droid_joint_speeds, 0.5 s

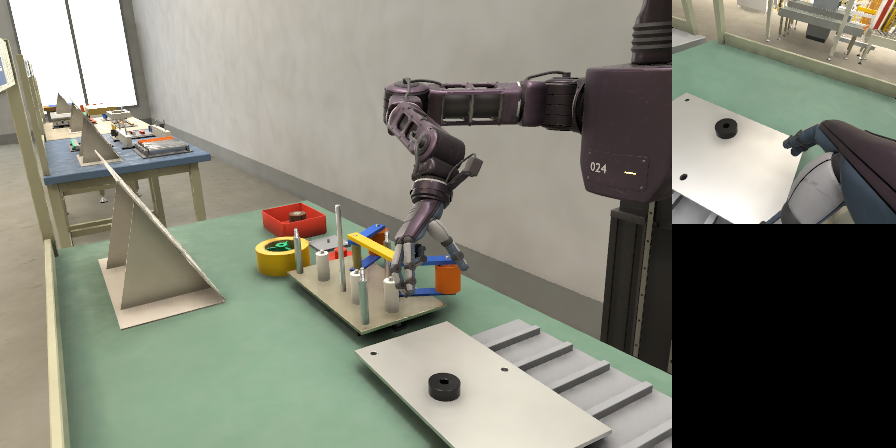R joints 95 35 -104 110 60 -51 99, 515 9 117, -11 45 -88, 99 -2 -13, 81, tips 12 -11 103, 20 89 104, 5 90 105, -8 34 55, -18 32 50. Torso joints 656. Base. Camera 968 615 445, -42 -86 -30, -89 46 -7

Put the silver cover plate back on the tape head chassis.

[-0.26, -0.64, 0.07, -1.06, 0.39, 0.39, -0.43, 0.00, 0.000, 0.000, 0.000, 0.000, 0.000, 0.000, 0.000, 0.000, 0.000, 0.000, 0.000, 0.000, 0.000, 0.000, 0.000, 0.002, 0.000, 0.000, 0.000]
